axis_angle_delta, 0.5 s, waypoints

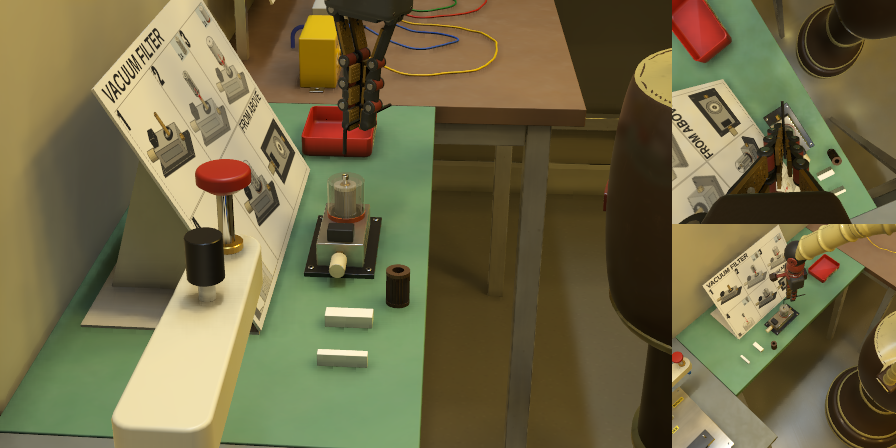R 463 290 155, 5 1 -100, -96 29 -4, 2. Camera 76 1458 616, 31 -84 -44, -94 -33 -1

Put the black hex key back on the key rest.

position: 1.1 -0.1 -0.4; rotation: 0.00 0.00 1.00 17.0; gripper: 0.0
